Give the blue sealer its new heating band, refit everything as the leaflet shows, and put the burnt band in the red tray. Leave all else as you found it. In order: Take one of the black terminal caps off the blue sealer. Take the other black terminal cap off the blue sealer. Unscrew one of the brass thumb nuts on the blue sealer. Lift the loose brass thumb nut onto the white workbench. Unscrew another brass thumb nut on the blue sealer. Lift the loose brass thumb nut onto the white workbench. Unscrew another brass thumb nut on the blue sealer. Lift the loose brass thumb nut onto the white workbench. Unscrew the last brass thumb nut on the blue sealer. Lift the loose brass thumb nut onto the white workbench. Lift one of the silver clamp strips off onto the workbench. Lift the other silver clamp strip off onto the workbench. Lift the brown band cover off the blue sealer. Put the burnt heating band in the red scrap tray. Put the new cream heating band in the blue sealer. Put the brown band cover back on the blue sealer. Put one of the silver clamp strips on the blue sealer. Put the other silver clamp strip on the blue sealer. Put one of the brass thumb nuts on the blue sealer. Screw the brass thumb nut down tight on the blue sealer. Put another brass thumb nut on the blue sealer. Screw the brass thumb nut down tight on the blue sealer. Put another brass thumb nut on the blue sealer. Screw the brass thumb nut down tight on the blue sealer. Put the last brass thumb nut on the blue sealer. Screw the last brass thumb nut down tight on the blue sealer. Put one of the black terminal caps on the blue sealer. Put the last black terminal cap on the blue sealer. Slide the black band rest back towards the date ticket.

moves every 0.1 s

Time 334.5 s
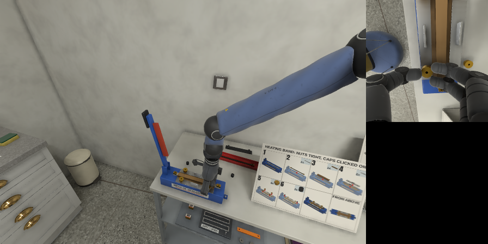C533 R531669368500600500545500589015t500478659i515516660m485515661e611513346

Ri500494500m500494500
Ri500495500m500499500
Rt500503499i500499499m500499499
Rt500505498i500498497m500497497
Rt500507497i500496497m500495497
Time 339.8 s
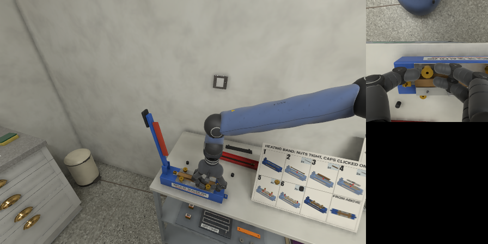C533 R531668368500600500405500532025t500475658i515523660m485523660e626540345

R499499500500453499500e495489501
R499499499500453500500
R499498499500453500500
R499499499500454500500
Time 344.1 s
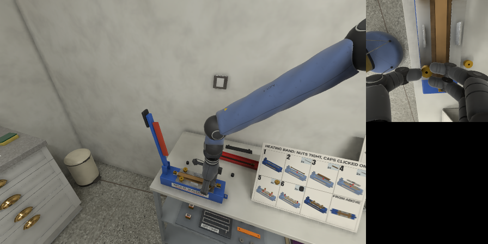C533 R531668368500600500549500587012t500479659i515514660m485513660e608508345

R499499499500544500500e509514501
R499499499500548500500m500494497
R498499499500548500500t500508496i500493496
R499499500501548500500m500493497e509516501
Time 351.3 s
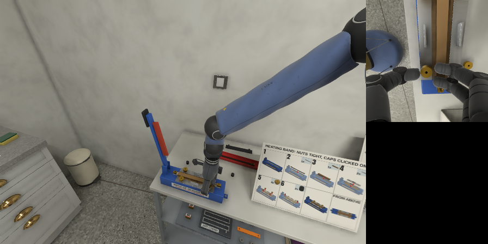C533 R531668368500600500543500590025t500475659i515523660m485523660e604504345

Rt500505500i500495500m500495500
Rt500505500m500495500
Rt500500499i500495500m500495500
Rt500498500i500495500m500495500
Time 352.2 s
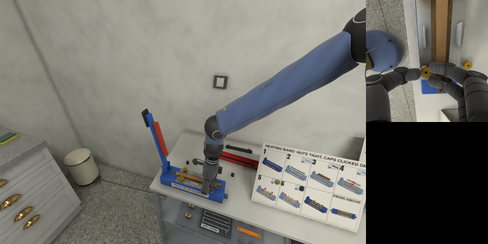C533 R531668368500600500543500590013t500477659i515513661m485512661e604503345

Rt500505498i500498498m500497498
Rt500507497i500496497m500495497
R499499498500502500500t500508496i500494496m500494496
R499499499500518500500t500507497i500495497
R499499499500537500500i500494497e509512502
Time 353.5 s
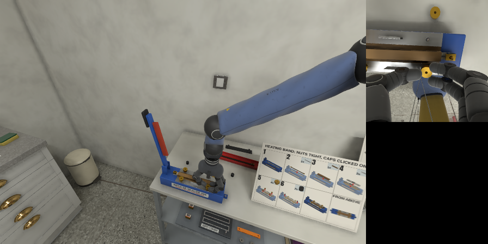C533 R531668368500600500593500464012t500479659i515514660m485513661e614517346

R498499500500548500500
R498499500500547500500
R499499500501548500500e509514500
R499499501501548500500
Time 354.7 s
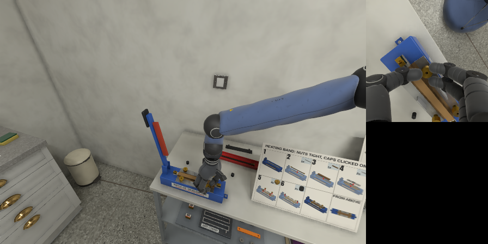C533 R531668368500600500410500456011t500480658i515513660m485514661e624533345

R500499500501547500500e505511499
R499499500501548500500
R499499501500549500500t500506497i500496497m500489494
R500499501500549500500i500498498e505512499
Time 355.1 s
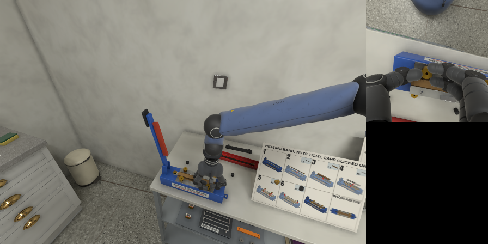C533 R531668368500600500404500527011t500479658i515509659m485517662e626539345

R500499501500548500500
R500498501500540500500t500507497i500501500m500487494
R500498501500521500500
hold
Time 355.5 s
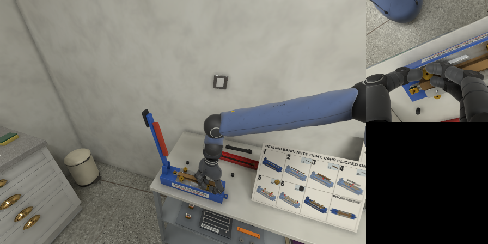C533 R531668368500600500432500573009t500480658i515507658m485517662e627543345

hold
R501498502500515499500i500503501m500486493e500501500
R501498502500527500500
R501498502500520500500
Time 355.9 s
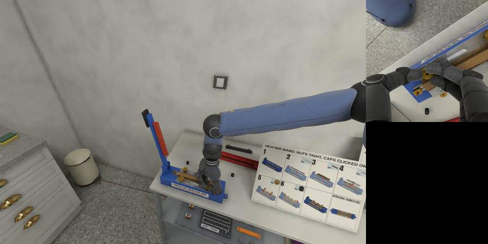C533 R531668368500600500449500586008t500481658i515505658m485517663e628544345

hold
Ri500505503m500485492
hold
Rt500505498i500504503m500488494
Rt500502499i500502501m500496498
Rt500499500i500501500m500501500
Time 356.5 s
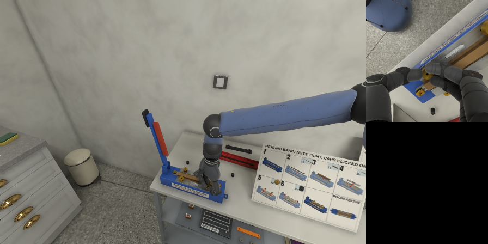C533 R531668368500600500454500589008t500480659i515505658m485517663e628544345

Rt500498500i500503500m500502500
Rt500496500i500505500m500504500
Rt500495500i500506500m500505500
Rt500493500i500519501m500508499
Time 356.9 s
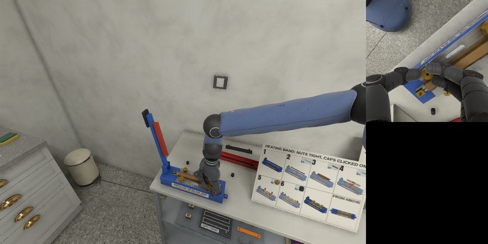C533 R531668368500600500454500589014t500477659i515506657m485521663e628544345

Rt500497500i500522502m500505498
Ri500521503
Rm500500499
Ri500501501
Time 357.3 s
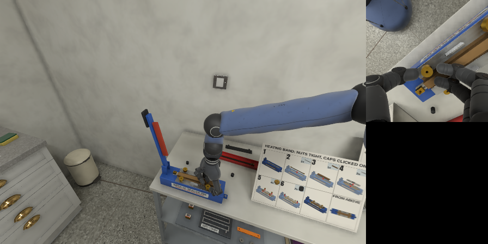C533 R531668368500600500454500589031t500474659i515528660m485525661e628544345

Ri500497500m500499499
Ri500496500
hold
R499497499
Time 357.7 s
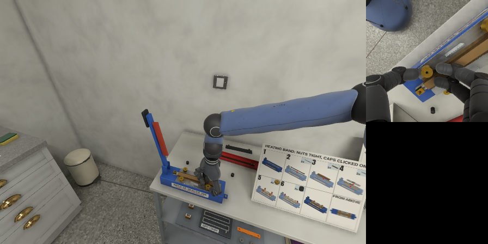C533 R531668368500600500454500589029t500474659i515525660m485525660e628544345

R499489499500498500500e501490498
R500480501500495500500e498472497
R506476514500489500500e497464495
R513477527500483500500e501471493
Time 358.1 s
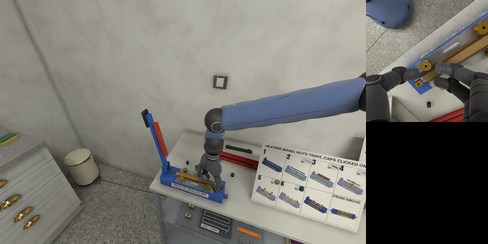C533 R532661371500600500446500584029t500474659i515525660m485524660e627533344

R519486538500481500500e504486494
R522496544500481500500e503495497
R521506544500480500500
R519515539500479500500
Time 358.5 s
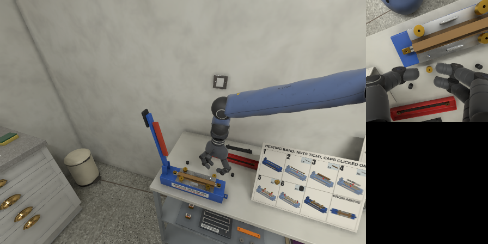C533 R541659389500600499423500564029t500474659i515525660m485524660e627529342

R512530525501480500500e499526506
R505542511501481499500e497531508
R501543502501484499500e494526508
R499533499502488500500
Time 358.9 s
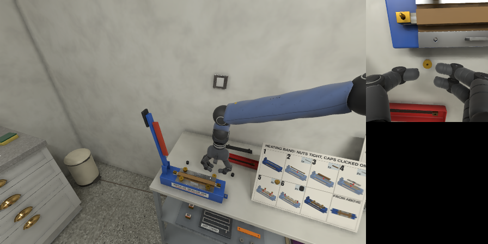C533 R545675397500600499408501540029t500474659i515525660m485524660e625539345

R498518498501494500500
R499504499501498500500
hold
hold
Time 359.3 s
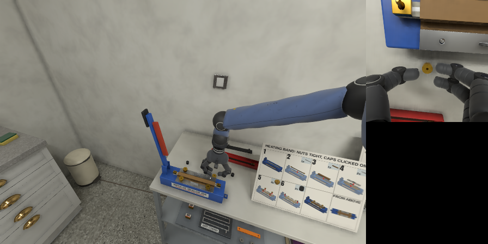C533 R545680397500600500406500534029t500474659i515525660m485524660e625542346

R499506498
R499513498e496510504
R499510499e497505503
Re499502501
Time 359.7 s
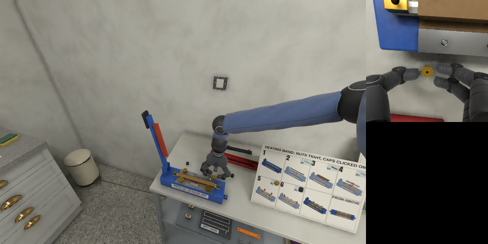C533 R545686397500600500406500534029t500474659i515525660m485524660e624545347

hold
hold
Rt500503500i500496500m500496500
Rt500504500i500495500m500495500
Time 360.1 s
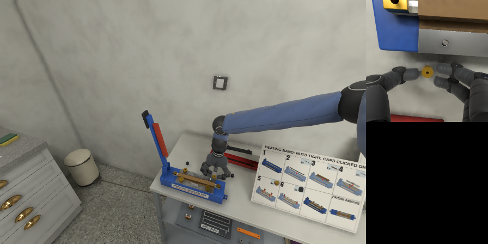C533 R545686396500600500406500534027t500474659i515524660m485524660e624545347

Rt500504500m500495500
Rt500504500i500495500m500495500
Rt500503500i500495500m500495500
Rt500503500i500495500m500495500
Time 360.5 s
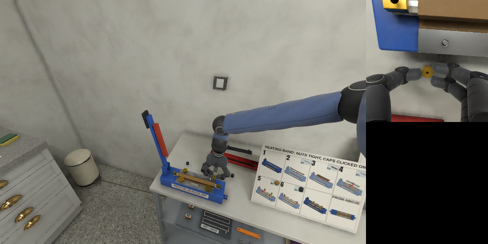C533 R545686396500600500406500534016t500479659i515518660m485518660e624545346

Rt500503500i500495500m500495500
Rt500504500i500495500m500495500
Rt500500499i500499500m500499500
Rt500503497i500498498m500498498
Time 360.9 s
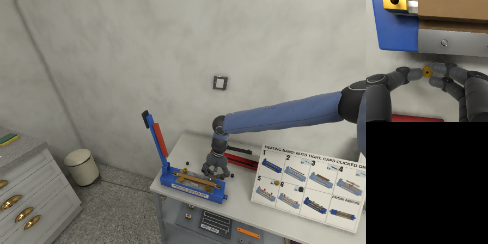C533 R545686397500600500406500534012t500480660i515515661m485515661e624545347

Rt500506496i500496497m500496497
Rt500507496i500495497m500495497
Rt500508496i500494497m500494497
hold
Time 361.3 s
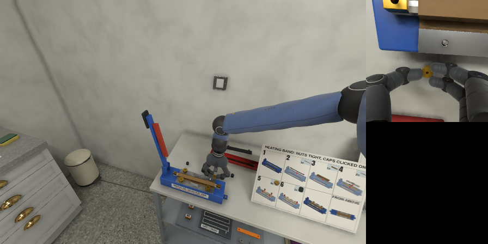C533 R545686396500600500406500534012t500480659i515516660m485515660e624545346

R499498499
hold
R499497499
hold
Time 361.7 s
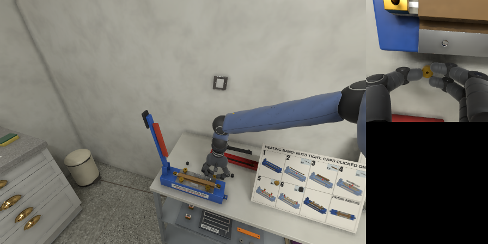C533 R545685396500600500406500534012t500480659i515516660m485515660e624545346

R499497499
R499496499
R499494500
R499490500500496500500
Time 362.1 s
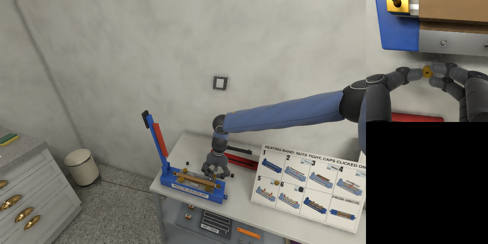C533 R545684396500600500406500533012t500480659i515516660m485515660e625544346

R499486499500489499500
R499485499500475499500
R499486500500461500500e495481500
R499486499499453500500e493477500
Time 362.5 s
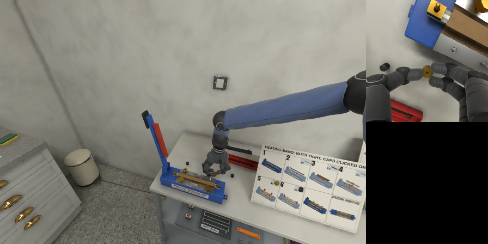C533 R545678397500600500401500488012t500481659i515516660m485515660e623538346

R498485500499451500500e491475500
R498486499500452500500e490476500
R499485499500452500500e491477499
R500485499500452500500e489477499
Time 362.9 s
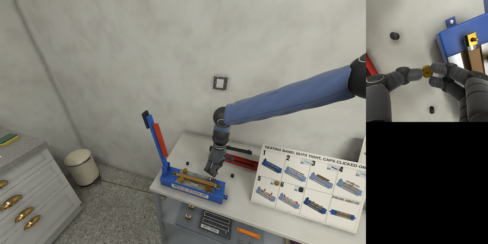C533 R545672396500600500436500423012t500481659i515516660m485515660e619525345

R499485500500451500500
R498485499500450499500
R498487498500450499500e486477499
R497488497499451500500e486477498
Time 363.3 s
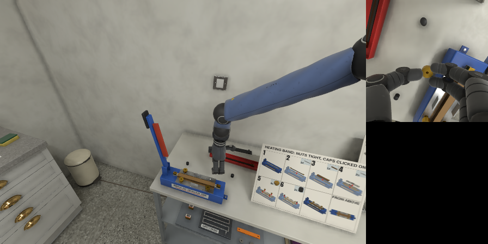C533 R545667396500600500508500400012t500481659i515516660m485515660e614514344

R496489495499451500500e486479498
R496491493500450500500e486480498
R495492491500449500500e483481499
R493493490500448500500e482481499
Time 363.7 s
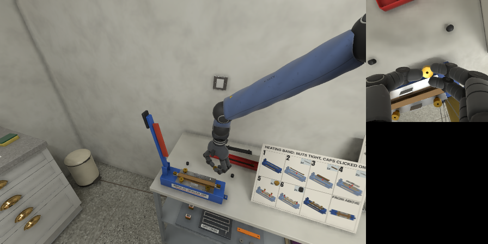C533 R544664393500600500569500428012t500481659i515516660m485515660e607503343

R492495488500448500500e481483499
R492496487499448500500e480484499
R492496488499447500500e479484499
R492496488500448500500e479484499
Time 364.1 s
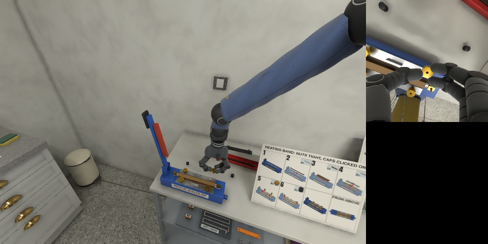C533 R540663388500600500599500512012t500481659i515516660m485515660e598494342

R492496488500450500500
R492497488499453500500e490494499
R493497490500459500500e510508501
R496497492500470500500e522516502
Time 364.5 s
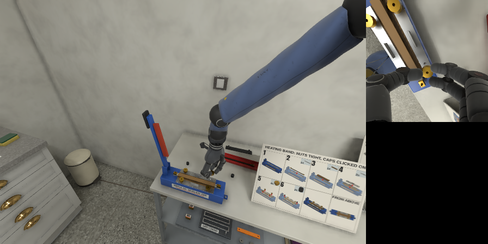C533 R538662383500600500570500571012t500481659i515516660m485515660e595491342

R498498496499485500500e514512502
Re504506502
hold
hold
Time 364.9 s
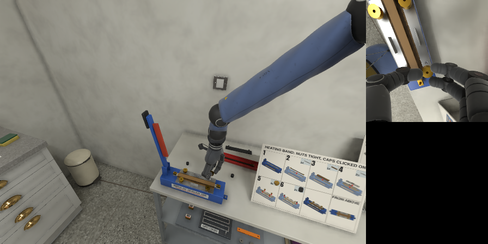C533 R537662383500600499565500576012t500481659i515516660m485515660e597493342

hold
R498503499501500500500e504508503
R496507499e507516506
R496509498e509520507
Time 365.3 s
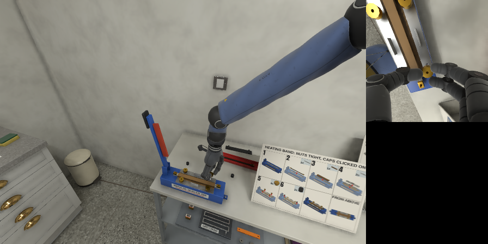C533 R536664383500600500565500576012t500481659i515516660m485515660e599496343

R498508499e509519506
R499507499e510518505
R498504499e510516504
R499504499e509515503
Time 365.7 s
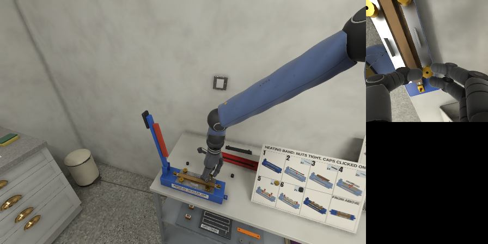C533 R536668383500600500565500576012t500481659i515516660m485515660e603503345

R499503500500499500500e509515503
R499503499e510516503
R499503499e509516503
hold
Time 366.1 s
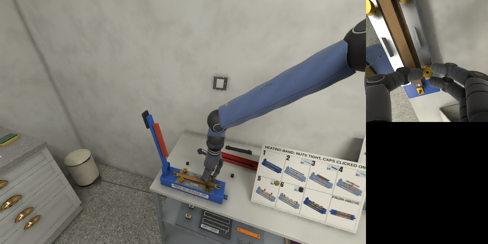C533 R536669383500600500564500577012t500481658i515516660m485515660e607509345

hold
R498499499500521500500
R499499500500543500500t500506497i500493496m500493496
R499499500501549500500e524533501
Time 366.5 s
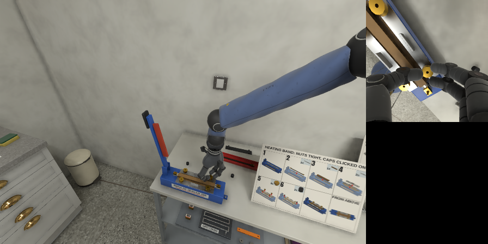C533 R536669383500600500590500544012t500481659i515516660m485515660e611512346

R499499499501548500500
R499499499500548500500
R499499499500547500500
R499499499501547500500
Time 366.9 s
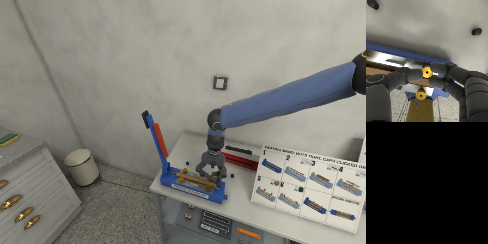C533 R536669383500600500596500473012t500481659i515515660m485515660e619523345

R499499499500547500500
R500499499500547500500e507516500
R500499499500547499500
R499499499500547499500
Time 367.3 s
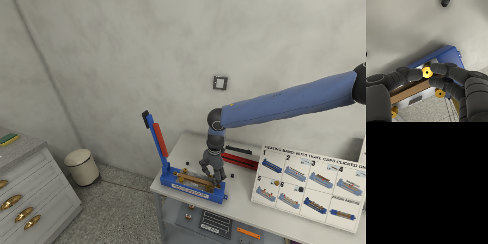C533 R536669383500600500554500416012t500480659i515515660m485514660e622530345

R499499499500547500500e506516500
R500500499500547500500
R500500499500546500500
R500499499500545500500e501506500
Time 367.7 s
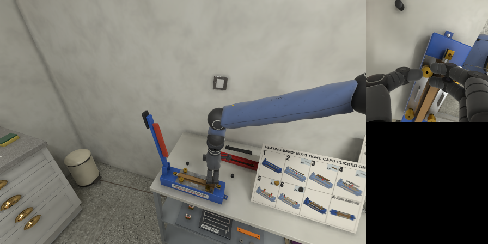C533 R536669383500600500485500401012t500480659i515515660m485514660e626537345

R499499499500544500500
R499499499500544500500e502509500
R499499499500545500500
R499499499500547500500
